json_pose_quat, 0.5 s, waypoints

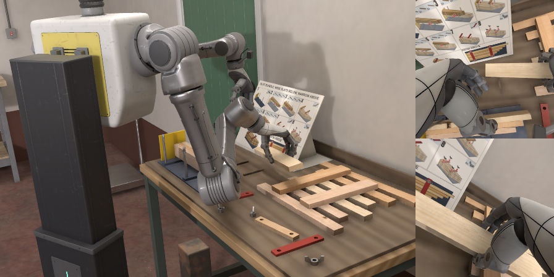R 532 -306 119, 11 -10 -99, 74 -65 15, 44, tips 14 22 134, 25 81 135, 7 82 135, -11 82 131. L 574 -134 264, -58 -1 -81, -81 13 58, 56, tips 13 -15 134, 25 -86 135, 6 -87 135, -11 -87 131. Base. Camera -906 -996 716, 79 54 -31, 54 -84 -8
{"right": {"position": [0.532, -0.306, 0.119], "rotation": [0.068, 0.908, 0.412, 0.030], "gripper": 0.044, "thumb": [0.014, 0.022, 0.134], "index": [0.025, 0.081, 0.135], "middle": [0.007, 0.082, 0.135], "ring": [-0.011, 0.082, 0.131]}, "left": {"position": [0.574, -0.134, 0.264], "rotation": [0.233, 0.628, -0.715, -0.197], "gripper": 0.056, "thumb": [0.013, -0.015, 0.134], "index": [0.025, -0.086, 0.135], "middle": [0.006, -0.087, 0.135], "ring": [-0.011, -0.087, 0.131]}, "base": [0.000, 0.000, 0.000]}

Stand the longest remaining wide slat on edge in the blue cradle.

{"right": {"position": [0.525, -0.229, 0.192], "rotation": [0.232, 0.776, 0.540, 0.227], "gripper": 0.029, "thumb": [0.017, 0.056, 0.123], "index": [0.023, 0.062, 0.131], "middle": [0.006, 0.071, 0.133], "ring": [-0.011, 0.078, 0.130]}, "left": {"position": [0.569, -0.152, 0.262], "rotation": [0.233, 0.629, -0.715, -0.196], "gripper": 0.055, "index": [0.025, -0.087, 0.135], "ring": [-0.011, -0.088, 0.131]}}
